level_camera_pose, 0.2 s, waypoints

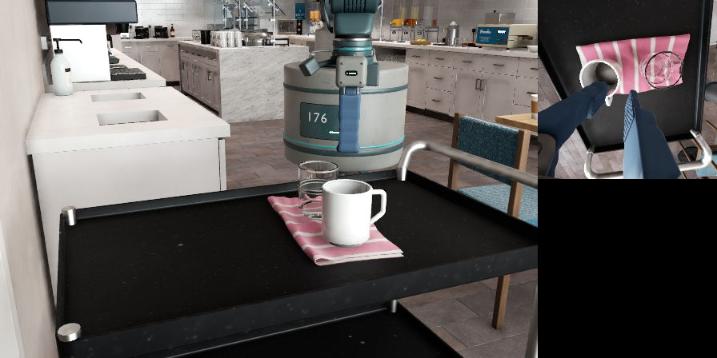R 134 207 863, 0 100 0, 14 0 99, 32. Camera 1215, 0 30 95, 100 1 0
R534552466500600500514500599032

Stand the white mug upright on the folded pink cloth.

R534543471500600501514499599032
